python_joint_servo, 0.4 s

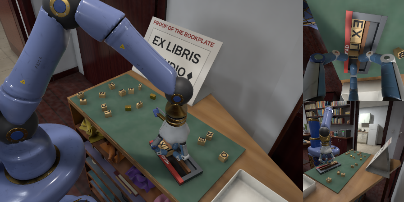R joints 9 28 -32 109 20 47 -18, 421 -251 55, 2 -2 -100, 84 -54 2, 23, tips 0 -23 133, 17 11 133, -12 7 130. Torso joints 453. Base. Camera 55 -555 642, 51 59 -62, 77 -64 4
arm.servo_j([0.151, 0.492, -0.565, 1.901, 0.346, 0.821, -0.320])
arm.gripper.move(0.023)
arm.move_thumb(0.000, -0.023, 0.133)
arm.move_index(0.017, 0.011, 0.133)
arm.move_middle(-0.012, 0.007, 0.130)
torso.move(0.453)
base.move(0.000, 0.000, 0.000)

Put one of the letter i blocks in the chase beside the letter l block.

arm.servo_j([0.136, 0.514, -0.573, 1.900, 0.369, 0.801, -0.329])
arm.gripper.move(0.008)
arm.move_thumb(0.000, -0.018, 0.130)
arm.move_index(0.014, 0.004, 0.130)
torso.move(0.451)
